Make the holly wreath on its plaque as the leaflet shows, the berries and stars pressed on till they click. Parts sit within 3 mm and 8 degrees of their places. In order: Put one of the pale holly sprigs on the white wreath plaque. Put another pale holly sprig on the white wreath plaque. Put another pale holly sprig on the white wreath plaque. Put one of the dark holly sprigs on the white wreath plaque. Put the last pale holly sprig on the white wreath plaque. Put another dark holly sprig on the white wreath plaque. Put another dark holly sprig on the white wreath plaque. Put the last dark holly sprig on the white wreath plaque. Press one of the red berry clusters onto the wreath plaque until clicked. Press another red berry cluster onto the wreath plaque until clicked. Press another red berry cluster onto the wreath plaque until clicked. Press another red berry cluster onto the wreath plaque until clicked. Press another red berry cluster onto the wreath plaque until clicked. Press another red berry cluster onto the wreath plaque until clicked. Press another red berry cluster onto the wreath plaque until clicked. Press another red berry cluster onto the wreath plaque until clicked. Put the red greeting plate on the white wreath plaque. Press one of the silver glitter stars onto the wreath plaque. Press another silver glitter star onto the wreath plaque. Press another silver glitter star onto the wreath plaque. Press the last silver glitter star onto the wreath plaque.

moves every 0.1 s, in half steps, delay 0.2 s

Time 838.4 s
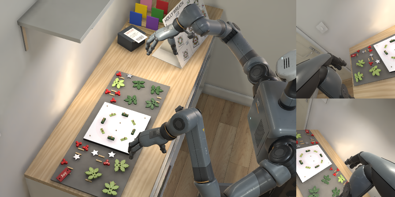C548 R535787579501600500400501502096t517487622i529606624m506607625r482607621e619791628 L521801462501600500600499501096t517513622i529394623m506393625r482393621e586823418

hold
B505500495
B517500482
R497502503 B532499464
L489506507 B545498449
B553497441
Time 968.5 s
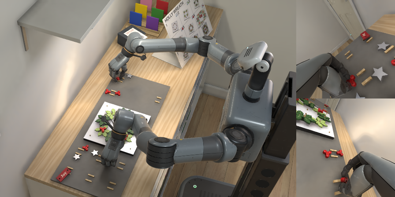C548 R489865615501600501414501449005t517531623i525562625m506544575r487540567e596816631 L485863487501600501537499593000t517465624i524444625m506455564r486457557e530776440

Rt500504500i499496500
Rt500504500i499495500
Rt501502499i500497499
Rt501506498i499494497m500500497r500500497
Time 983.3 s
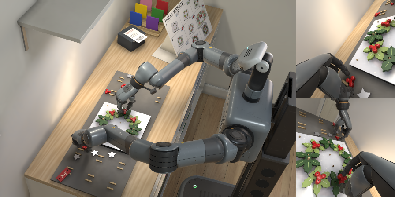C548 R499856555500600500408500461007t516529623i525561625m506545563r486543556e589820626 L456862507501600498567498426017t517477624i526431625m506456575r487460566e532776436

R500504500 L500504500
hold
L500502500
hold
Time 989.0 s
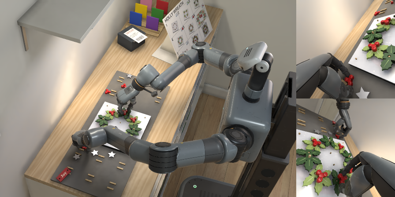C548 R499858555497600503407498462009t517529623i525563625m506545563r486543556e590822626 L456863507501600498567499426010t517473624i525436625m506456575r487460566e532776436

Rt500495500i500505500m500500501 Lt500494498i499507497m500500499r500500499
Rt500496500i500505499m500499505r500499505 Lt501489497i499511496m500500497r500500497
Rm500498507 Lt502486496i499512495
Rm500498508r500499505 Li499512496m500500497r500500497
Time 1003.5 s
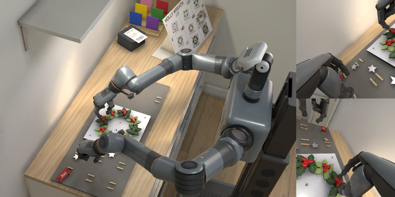C548 R474852543500600498406499465014t517524623i525566625m506544565r487542559e570819608 L465845481501600499590498456016t517477623i526431625m506456574r487460567e551769413

Rm500500505r500499505
Rm500499504
hold
Rt500496501i501505502
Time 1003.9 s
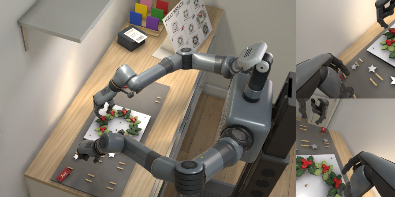C548 R474851543500600498406499465017t517523623i526569625m506544574r487540566e569818608 L465845481501600499590498456016t517477623i526431625m506456574r487460567e551769413

Rt499486502i501517503m500500501
Rt500473501i503529501
Rt500470498i503529497
Rt501477496i502520496
Rt500488497
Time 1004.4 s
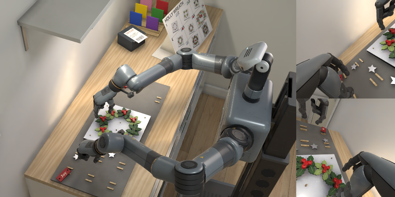C548 R474851543500600498406499465047t516504626i528592627m506544575r487540566e569818608 L465845481501600499590498456016t517477623i526431625m506456574r487460567e551769413

hold
hold
hold
R505500509t500502501i500497501
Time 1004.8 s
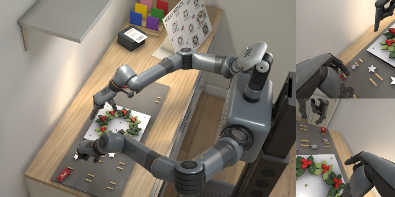C548 R474851543500600498406499465071t517487622i529605624m506544575r487540566e570818608 L465845481501600499590498456016t517477623i526431625m506456574r487460567e551769413

R508502521500502500500t500508501i499492501
R515500551500506500500t500511501i499488501
R525498579500510500500t500513501i499489500
R535498603500514500500t500510501i499489495
R539498612502516499500i499488489
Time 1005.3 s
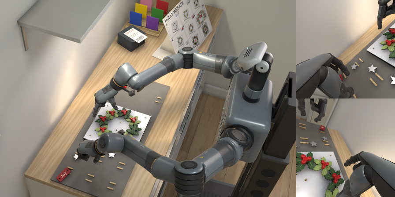C548 R477851551500600499405499468058t517495623i528595625m506544575r487540566e575819615 L465845481501600499590498456016t517477623i526431625m506456574r487460567e551769413

R540500614502516499500i499488485
R539504612502514499500t500500496i500490488e570488554
R538520613502514499500t500505492i499490494e569486548
R537536611502516499500t500511484i499491498
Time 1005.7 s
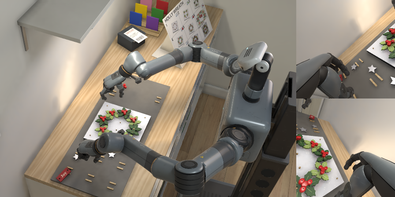C548 R484851572499600499402499478042t517504624i527580615m506544575r487540566e586819625 L465845481501600499590498456016t517477623i526431625m506456574r487460567e551769413

R535550603501514497500t500511486i499495500
R529554588500512500500t500510490i500497500
R521550559500508500500t500510497
R510536529502504499500t500501499i500497499
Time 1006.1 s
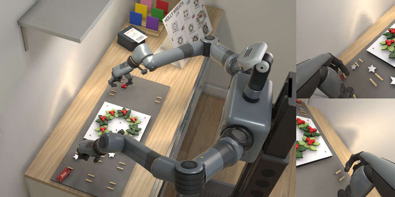C548 R492858596500600500401500489027t517514611i526570609m506544575r487540566e601817634 L465845481501600499590498456016t517477623i526431625m506456574r487460567e551769413

R503518510502502499500t500501499i499495498m500500498r500500498
Rt500502500i500501500m500501500r500500501
Ri500502501m500500501r500500501
R500500500t500504500m500500501
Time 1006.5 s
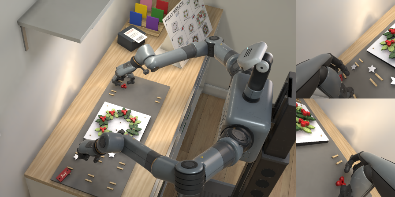C548 R494866604500600500400500493019t517519607i526566608m506544574r487540565e606819635 L465845481501600499590498456016t517477623i526431625m506456574r487460567e551769413

Rt500501499i500498499r500500499
R501504502t500501500i500501500r500499500
R501508502499500498500i500501500r500499500
R499512503i500501501r500500501
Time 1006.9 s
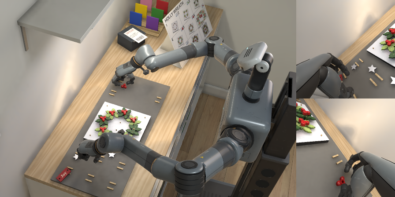C548 R494866604500600500400500493016t517523607i526568608m506544575r487540566e606819635 L465845481501600499590498456016t517477623i526431625m506456574r487460567e551769413

R498512501
R500514500
R500512500
R500508500
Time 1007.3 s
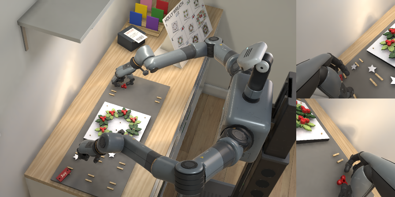C548 R494868605501600500400501493016t517524608i526569609m506544575r487540567e606820634 L465845481501600499590498456016t517477623i526431625m506456574r487460567e551769413

R502506499
hold
hold
hold
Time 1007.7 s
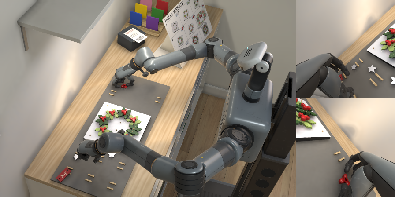C548 R494870605501600500400501493016t517524608i526569609m506544575r487540567e606821634 L465845481501600499590498456016t517477623i526431625m506456574r487460567e551769413

Rt500505500i500495500
hold
Ri500495500
Ri500495500
Rt500499499i500498499r500500499
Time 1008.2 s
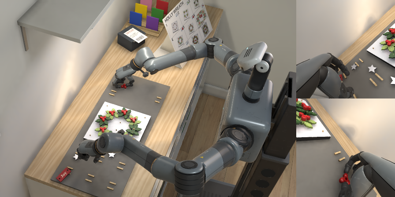C548 R494870605501600500400501493010t517527608i526565609m506544575r487540567e606821634 L465845481501600499590498456016t517477623i526431625m506456574r487460567e551769413

Rt501502498i500496497m500500497r500500497
Rt501505498i500495497
Rt501505498m500500497r500500497
Rt501506498i500495498m500500497r500500497
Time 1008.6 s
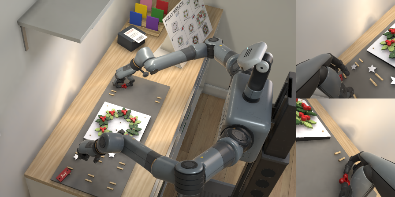C548 R494870605501600500400501493010t517527607i525563608m506544573r487540565e606821634 L465845481501600499590498456016t517477623i526431625m506456574r487460567e551769413

Ri500494498m500500497r500500497
Rm500500497r500500497
Rm500500497r500500497
hold
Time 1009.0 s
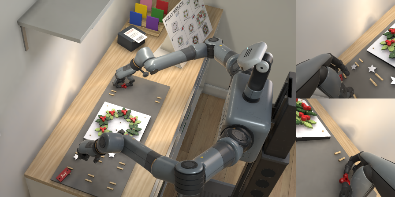C548 R494870605501600500400501493009t517528607i525563608m506544570r487540562e606821634 L465845481501600499590498456016t517477623i526431625m506456574r487460567e551769413

Rt501506498m500500497r500501497 Lt500501500i500498500
Lt500508502i501490502
Rm500500497 Lt500521502i502477502
Rr500501499 Lt500530500i503470500
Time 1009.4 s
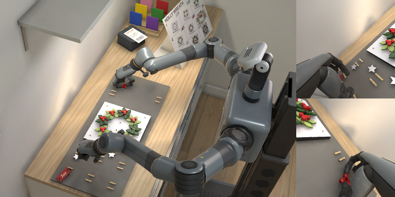C548 R494870605501600500400501493009t517528608i525562609m506544566r487541558e606821634 L465845481501600499590498456019t517478624i526428625m506456574r487460567e551769413

Lt500528497i502474497
hold
hold
hold
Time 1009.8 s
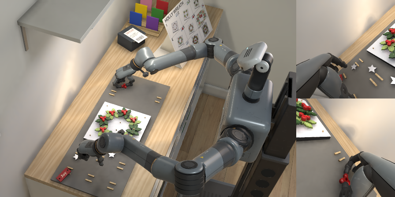C548 R494870605501600500400501493009t517528608i525562609m506544564r487542557e606821634 L465845481501600499590498456064t517508623i529397625m506456574r487460567e551769413

hold
R500488500 Lt500496502i499505501
R501474502 Lt500490502i499511501
R501452502 Lt500488501i499510500
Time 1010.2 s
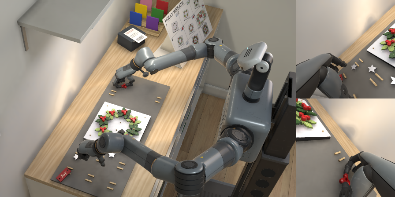C548 R494870605501600500400501493009t517528608i525562609m506544564r487542557e606821634 L465845481501600499590498456069t517512622i529396624m506456574r487460567e551769413

R501436502 Lt500488501i499508499
R501432502 Li499507493
R502440499 Li499511487
R501456497497500499500 L501500502501498497500t500499496i499512485
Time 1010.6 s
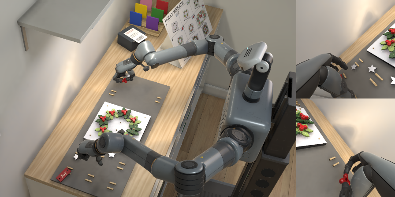C548 R495859605500600500400500493009t517528608i525562609m506544564r487542557e606817635 L465845481501600499590498456049t517499626i528409625m506456574r487460567e551769413

R500472491493502499500 L500498504499494494500t500495491i499510489
R499482476482506500500 L503496514499486485500t500489484i499510495
R496486457469510500500 L506494524499478476500t500489486i500503499
R492486437453516500500e495516494 L508492534499466462500t500490491i499504500
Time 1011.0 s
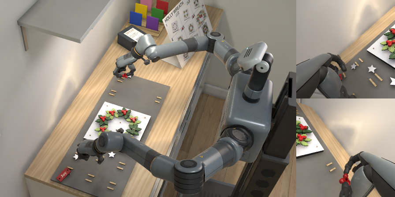C548 R495850603500600496400500494009t517528608i525562609m506544564r487542557e606813636 L465845481505600499591495459036t517493620i527424609m506456574r487460567e550768414

R487482421441520499500e495524491 L512492541498456452500t500496499i500501500
R488480414435522500500 L515488546498450447500t500499500i499505499m500500499r500500499
R489480413430524500500 L517486550497448445500t500499499i500501500m500500501r500501500
R491478412430524500500 L517486552498448443500r500501500
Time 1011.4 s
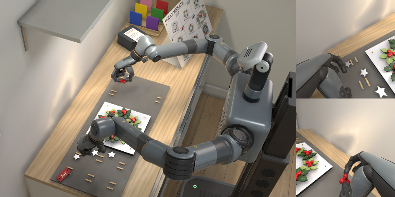C548 R492845585497589454400502509009t517528608i525562609m506544564r487542557e605819634 L468843490539592506592462490023t517482609i526429609m506456574r487460567e541765427

R492478410430524500500 L519486551498448443500t501495498i500502499m500500499r500500499e459512582
R493478407428524501500 L517488547498448443500t500498500i500499500m500499500r500499500e464518579
R494478404428524501500 L515490546498448443500t500499500i500501500m500500499
R490478402433524501500 L516492548498448443500t500499501i500498501m500500501
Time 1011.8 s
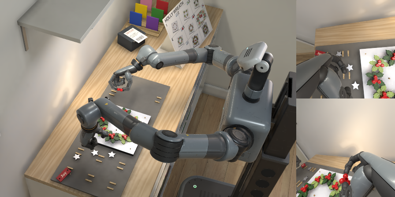C548 R489838565485553417404511524009t517528608i525562609m506544564r487542557e606833629 L473840501568568526564427523019t518479607i526431608m506456574r487460566e532767444

R488482403437522501500 L517492547498448443500
R492486419446518500500 L520492548499448445500i500499500
R497492441460514500500 L524492546499448445500e485554519
R500496464476508501500 L526492547500448442500e487566497
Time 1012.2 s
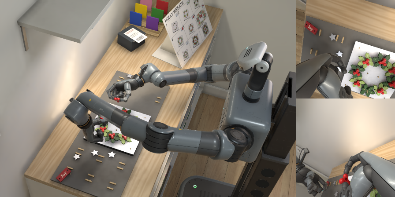C548 R486832546471511405408524531009t517528608i525562609m506544564r487542557e607852612 L478838512575537555515410541019t518478608i526430609m506456575r487459567e527776457

R501500479489504501500 L528494546500448442500e492566479
R500504491496502500500 L527492544499450445500e497556468
L525490541499452449500e501550457
L520490535499460458500e505546457
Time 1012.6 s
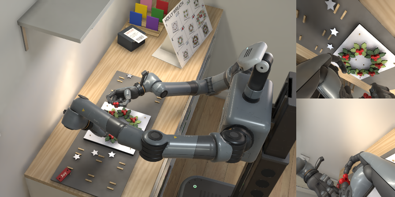C548 R486831541467500406409528532009t517528608i525562609m506544564r487542557e608859603 L484836523558509581461416537018t518478608i526430609m506456575r487459567e525789453

L515492526500470469500e506538468
Re500500500 L508496516500482482500e505526479
L503498510500492491500e503516489
Le501502497
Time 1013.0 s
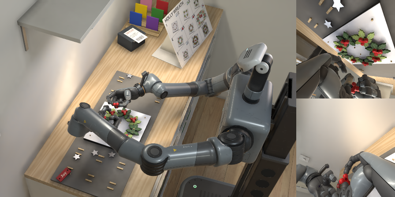C548 R486831541467500406409528532009t517528608i525562609m506544564r487542557e607860603 L487834529538498592434429526018t518478608i526430609m506456575r487459567e526797446

hold
hold
hold
hold
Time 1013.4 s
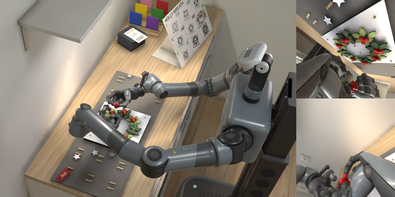C548 R486831541467500406409528532009t517528608i525562609m506544564r487542557e608859603 L487833530537497593433430525018t518478608i526430609m506456575r487459567e526798446

L503500505
L505500509e502510499
L504498512503500501500
L504500512
L505500513503502501500
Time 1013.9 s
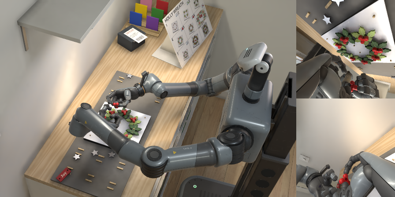C548 R486831541467500406409528532009t517528608i525562609m506544564r487542557e608858603 L488833531537497593433430524018t518478608i526430609m506456575r487459567e526799446

L505500513
L504498512503500501500e499510503
Rt502506497i499495498m500501499r500501499 L503498510
L505500511
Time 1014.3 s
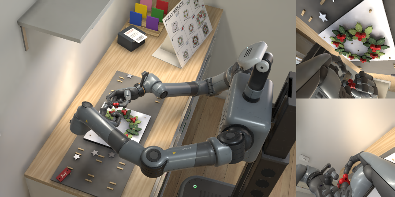C548 R486831541467500406409528532009t517528608i525562609m506544564r487542557e608859603 L489833534538495592434429524018t518478608i526430609m506456575r487459567e526800447

R500498500 L505498513
L505498513
L505498511503500501500
L506500508e500510500
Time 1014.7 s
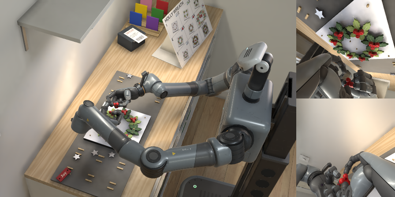C548 R486831541467500406409528532009t517528608i525563609m506545563r486543556e608859603 L489833536538495592434429523018t518478608i526430609m506456575r487459567e526801448

L505500509500500500500e501512502
L505498509e498510505
L505498509e501510502
L505498506e500504500
